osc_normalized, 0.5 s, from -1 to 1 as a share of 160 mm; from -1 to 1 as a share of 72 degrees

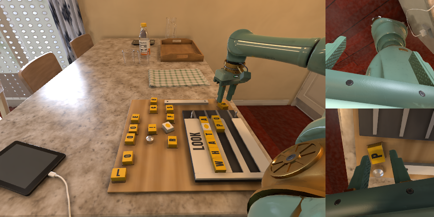R 362 -622 60, 1 2 -100, 45 89 2, 34. L 320 188 315, 0 0 -100, 0 -100 0, 110. Base. Head -45 36. Camera 155 -63 405, 57 -57 -59, -71 -71 0

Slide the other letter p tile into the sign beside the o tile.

[0.005, -0.022, -0.008, 0.000, 0.003, 0.007, 0.38, 0.000, 0.000, 0.000, 0.000, 0.000, 0.000, -1.00, 0.000, 0.000, 0.000, 0.000, 0.000]
